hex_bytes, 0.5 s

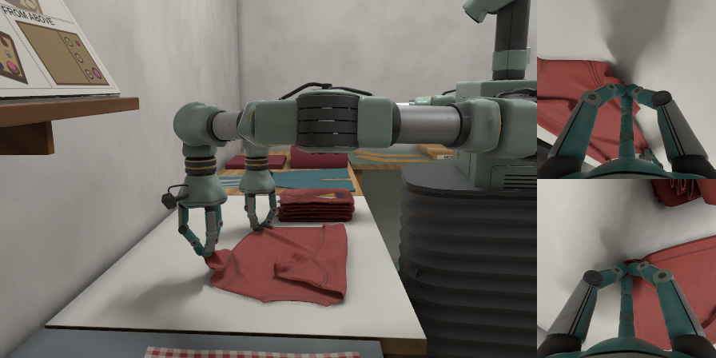R -34 352 1155, 0 100 0, 65 0 -76, 3, tips 0 -7 148, 9 6 147, -9 6 146. L -131 306 858, 0 100 0, -100 0 4, 2, tips 0 8 148, 8 -5 147, -8 -4 147. Base. Camera 368, 0 20 98, 100 2 0

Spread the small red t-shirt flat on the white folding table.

84081778A8517C7801D2C80080080080080080080080080080F76F7337B180688ACEB800800800800800800800800800800800800
